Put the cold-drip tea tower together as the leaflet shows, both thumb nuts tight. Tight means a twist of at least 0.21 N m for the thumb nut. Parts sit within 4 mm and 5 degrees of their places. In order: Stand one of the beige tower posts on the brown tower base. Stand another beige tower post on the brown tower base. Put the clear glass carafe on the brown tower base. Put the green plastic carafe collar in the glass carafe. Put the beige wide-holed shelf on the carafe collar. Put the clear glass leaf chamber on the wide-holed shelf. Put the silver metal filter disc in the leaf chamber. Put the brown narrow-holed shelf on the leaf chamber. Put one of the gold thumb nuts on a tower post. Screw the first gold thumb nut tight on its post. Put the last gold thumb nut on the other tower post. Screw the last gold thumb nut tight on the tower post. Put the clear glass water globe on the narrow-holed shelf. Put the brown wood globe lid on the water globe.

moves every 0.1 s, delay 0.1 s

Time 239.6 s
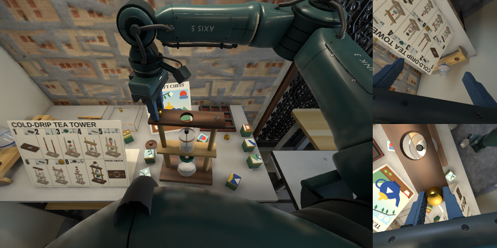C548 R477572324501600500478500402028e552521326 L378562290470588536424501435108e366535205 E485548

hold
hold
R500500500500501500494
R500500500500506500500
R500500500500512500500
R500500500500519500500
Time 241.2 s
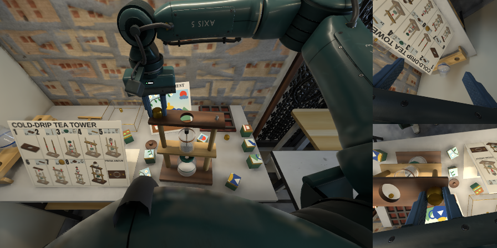C548 R477572324500600499401500486028e552515325 L378562290470588536424501435108e366535205 E485548

hold
R500500500501501500500
R500500500501507499500
R500500500500516499500
R500500500500524500500
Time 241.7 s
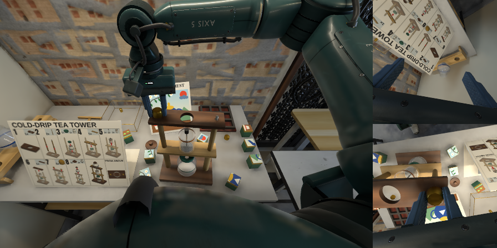C548 R477572324500600500401500490029e552515325 L378562290470588536424501435108e366535205 E485548

R501500500500530500500e500492497
R501500500500532500500
R500500500500531499500
R500500500500527499500
R501500500500520499500
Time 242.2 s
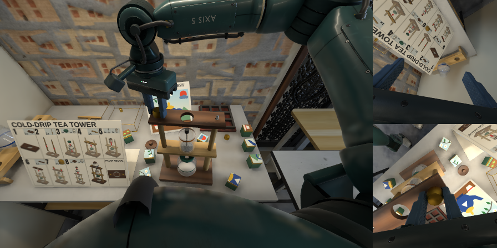C548 R477572324500600499408500540028e552512324 L378562290470588536424501435108e366535205 E485548

R501500499500511500500
hold
R500500500
hold
hold
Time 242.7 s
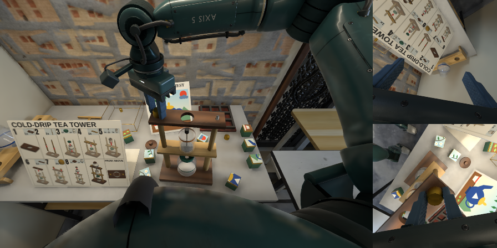C548 R477572324500600500421500561028e552511323 L378562290470588536424501435108e366535205 E485548

R500500500500508499500
R500500500500516499500
R500500500500524500500
R501501500500530500500
R500500500500533500500e498491497
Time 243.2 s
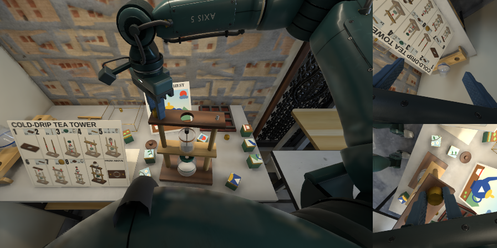C548 R477572324500600499437501577028e552510323 L378562290470588536424501435108e366535205 E485548

R500500500500532499500
R500500500500526499500
R501500500500520500500
R501500500500511500500
hold
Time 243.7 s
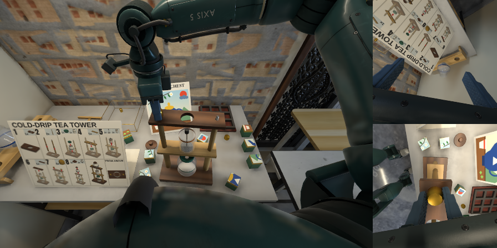C548 R477573324500600499484501599028e551507322 L378562290470588536424501435108e366535205 E485548

hold
R500500500500508499500
R500500500500516499500
R500500500500524500500
R501500500500530500500e499491495
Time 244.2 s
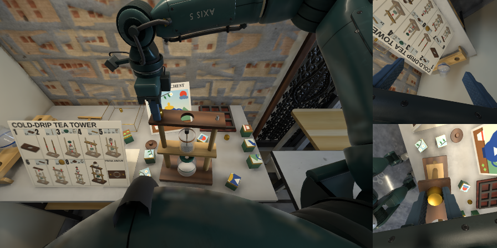C548 R477573324501600499500501600029e551506321 L378562290470588536424501435108e366535204 E485548

R501500500500532500500
R500499500501532500500
R500499500501527500500
R500500500500520500500
R500500500500510500500
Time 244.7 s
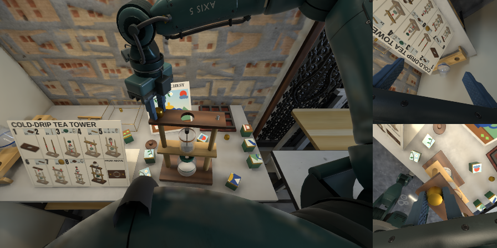C548 R477572324500600499554501584029e551502319 L378562290470588536424501435108e366535205 E485548

hold
hold
R500500500500508500500
R500500500500517499500
R500500500500525499500
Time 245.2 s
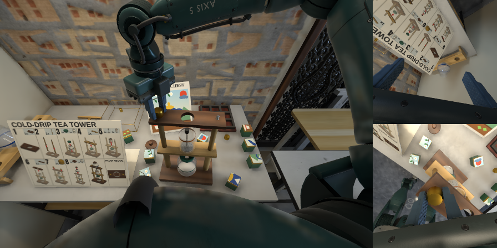C548 R477572324500600499562501578028e550501319 L378562290470588536424501435108e366535205 E485548

R500500500500530500500
R500500500501532500500
R500500500501531499500e495488493
R500500500500527499500
R500500500500520499500
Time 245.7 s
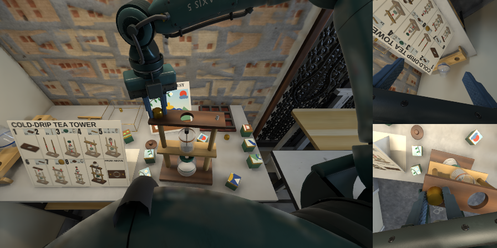C548 R477572324500600499595500531029e549497316 L378562290470588536424501435108e366535205 E485548

R500500500500511500500
hold
hold
R500500500500507499500
R500500500500516499500
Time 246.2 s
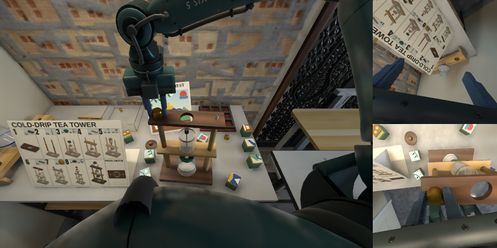C548 R477572324500600499599500512028e548495316 L378562290470588536424501435108e366535205 E485548

R501500500500524500500
R501500500501530500500
R500500500501533499500
R500500500500532499500
R501500500500526499500
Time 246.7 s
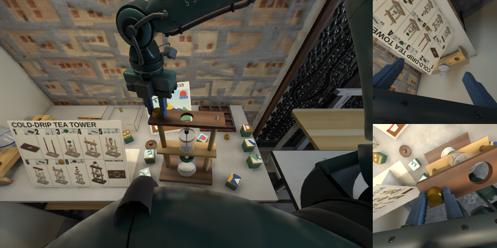C548 R477572324500600500596500472029e547492313 L378562290470588536424501435108e366535205 E485548

R501500500500520499500
R500500500500511499500
R500500500
hold
hold
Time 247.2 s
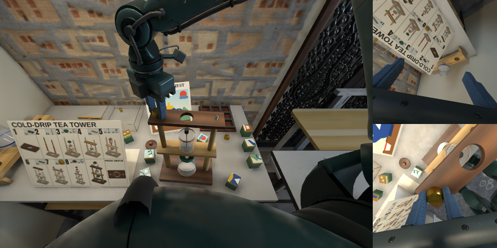C548 R477572324500600500579500439028e545489311 L378562290470588536424501435108e366535205 E485548

R500500500500509500500
R500500500500518500500
R500500500500528500500e493490491
R500500500500535500500
R500500500500531500500
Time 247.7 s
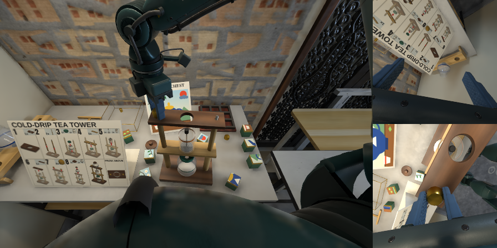C548 R477572324500600500561500421028e544487309 L378562290470588536424501435108e366535205 E485548

R500500500500522500500
R500500500500512500500
hold
hold
R500500500500499499515
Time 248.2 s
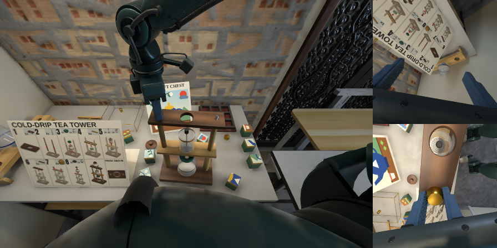C548 R477573324500600500529500404028e542484306 L378562290470588536424501435108e366535205 E485548

R500500500500499499511
R500500500500500500500
hold
R500500500500498500500
R500500500500488500500
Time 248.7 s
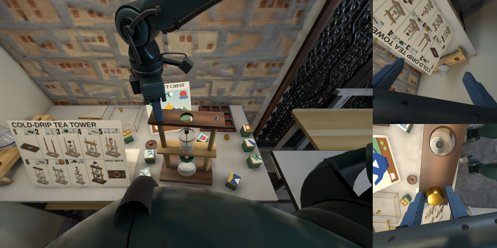C548 R477573324501600500530500405039e542484306 L378562290470588536424501435108e366535205 E485548

R500500500500477500500
R501500499500465500500
R500500499500455500500
R500500500499449500500
R500499501499447500500
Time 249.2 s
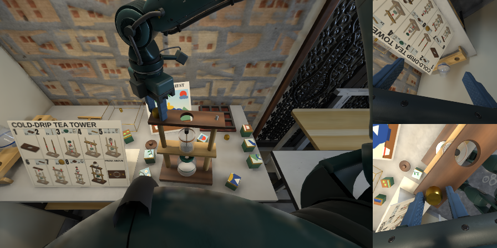C548 R477572324501600500580499440039e545488310 L378562290470588536424501435108e366535205 E485548

R500500500500446501500
R499500500500446501500
R500500500500446500500e504512508
R500500500500445500500
R500500499500445500500
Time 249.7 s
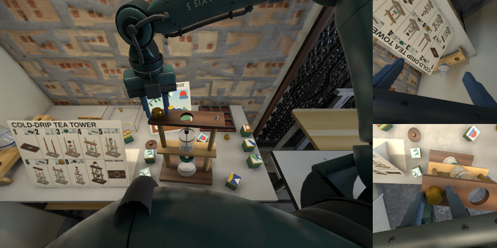C548 R477572324500600500592500538039e549497316 L378562290470588536424501435108e366535205 E485548

R500500500499446500500
R500500500499446500500
R500500500500446501500e503511505
R500501500500446501500
R500500500500445500500
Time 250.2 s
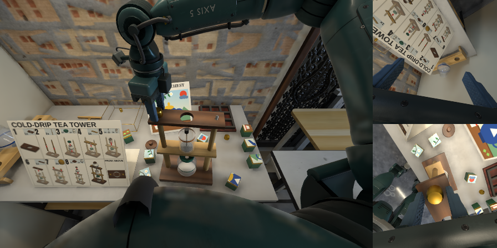C548 R477572324500600499524500597039e551504320 L378562290470588536424501435108e366535204 E485548

R500500501500445500500
R500500500499445500500e501509504
R500500500499446500500
R500500500500446500500
R500501500500445500500
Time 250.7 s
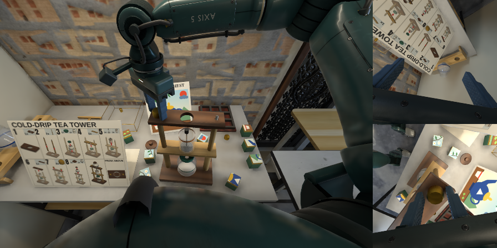C548 R477572324501600499421501562039e552510323 L378562290470588536424501435108e366535205 E485548

R500500500500445500500
R500500500500446500500e501507502
R500500500499446500500
R500500500499446500500
R500500500500446500500
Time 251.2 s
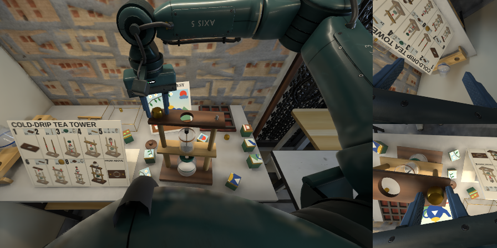C548 R477572324501600499407501463039e552516325 L378562290470588536424501435108e366535205 E485548

R500501499500448500500e500506502
R500500500500452500500
R500500500500460500500
R500500501500470500500
R500500500500484500500
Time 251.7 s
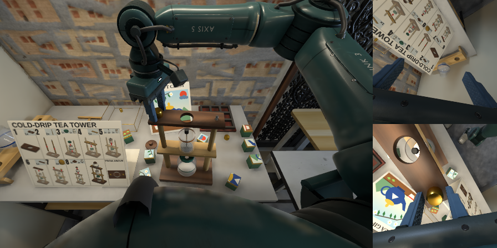C548 R477573324501600500469500405039e552520326 L378562290470588536424501435108e366535205 E485548

R500500500500495500500
hold
hold
R500500500499500500494
hold
R500500500500500500500
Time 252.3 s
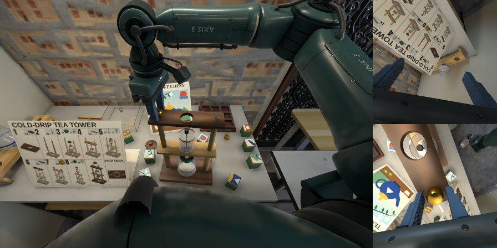C548 R477572324501600500478500402038e552521326 L378562290470588536424501435108e366535205 E485548

R500500500500500500494
hold
R500500500500500500494
hold
hold
R500500500500504500500
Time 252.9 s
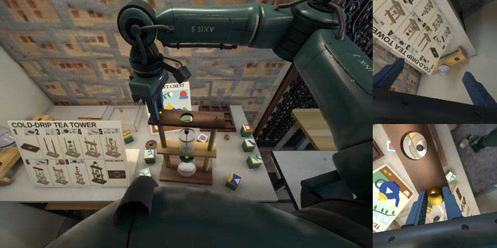C548 R477572324501600500478500402029e552521326 L378562290470588536424501435108e366535205 E485548

R500501499500509500500
R500501499500513500500
R500500500500516500500e500496499
R500501500500521500500
R500501500500527500500
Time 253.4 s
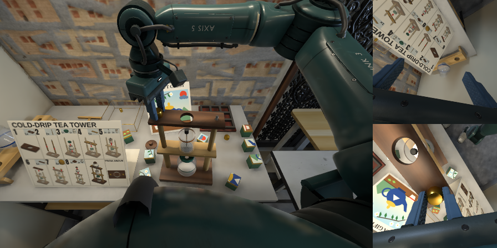C548 R477572324501600500461500408028e552520326 L378562290470588536424501435108e366535205 E485548

R500501500500531500500
R500501501500532500500
R500501501500529499500e499493498
R500501500501523499500
R500501500501515500500
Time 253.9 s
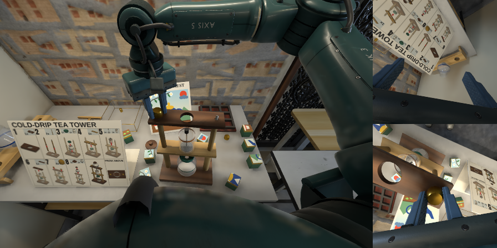C548 R477572324501600499416500446029e552518326 L378562290470588536424501435108e366535205 E485548

hold
R500501501500501500500
R500501500
hold
hold
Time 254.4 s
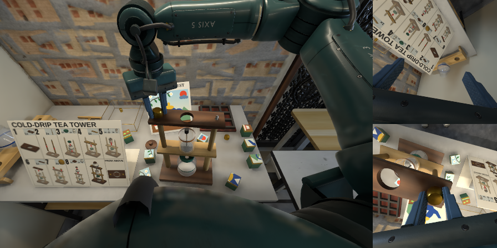C548 R477572324500600500411500454028e552517325 L378562290470588536424501435108e366535205 E485548

hold
R500501500500508500500
R500501500500518500500
R500501500500527500500
R500501500500533499500
R500501501500536499500
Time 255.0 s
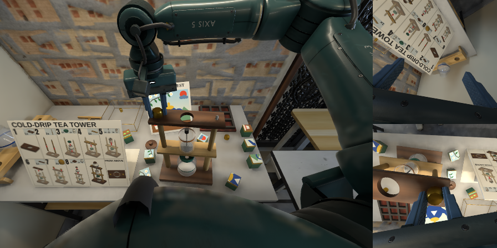C548 R477572324500600500402500478028e552516325 L378562290470588536424501435108e366535205 E485548

R501501501500536499500e500491497
R501501500501530500500
R501501500501521499500
R500501500500512499500
hold
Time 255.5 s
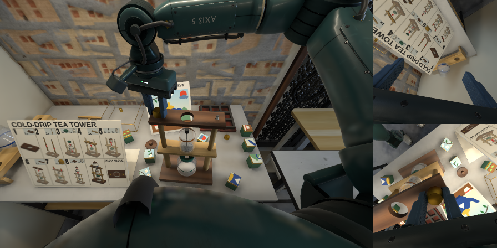C548 R477572324500600500406500535029e552512324 L378562290470588536424501435108e366535205 E485548

hold
R500501500500508500500
R500501500500518500500
R500501500500527500500
R500500500500533500500
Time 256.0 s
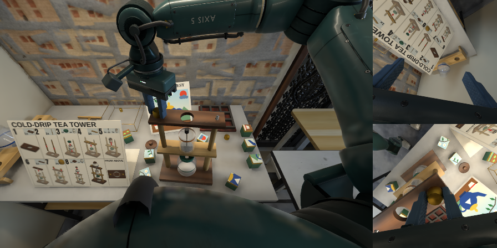C548 R477572324501600500414501551028e552512324 L378562290470588536424501435108e366535205 E485548

R500500500500536500500
R500500500500536500500
R501500500500531499500e498491497
R501500500500523500500
R500500499500513500504
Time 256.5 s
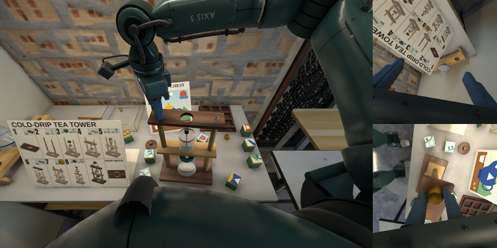C548 R477572324501600500460501592030e551509322 L378562290470588536424501435108e366535205 E485548

hold
hold
hold
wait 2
R500500500500502500500
R500499500500504500500
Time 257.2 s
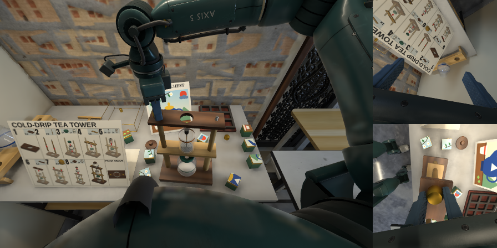C548 R477573324501600500471500596029e551508322 L378562290470588536424501435108e366535205 E485548

R500499500500504500500
R500500500500504500500
R500500500500503500500
hold
hold
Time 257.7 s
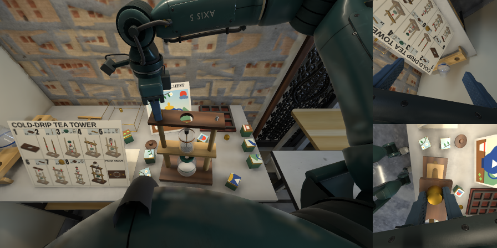C548 R477573324501600500477500597029e551507322 L378562290470588536424501435108e366535205 E485548

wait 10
R500500500500504500490
R500500500500508500500
R500500500500509500500
R501500500500509500500
R501500500500508500500
